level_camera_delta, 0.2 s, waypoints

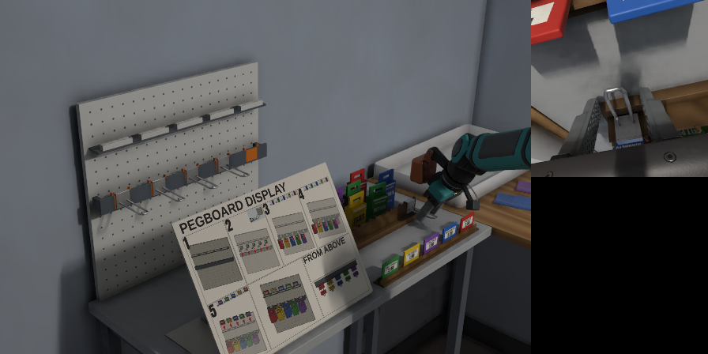R 418 819 1655, -34 87 35, -72 0 -70, 44. Camera 1672, 0 40 92, 100 0 0

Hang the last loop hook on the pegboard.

R500500500500500500468
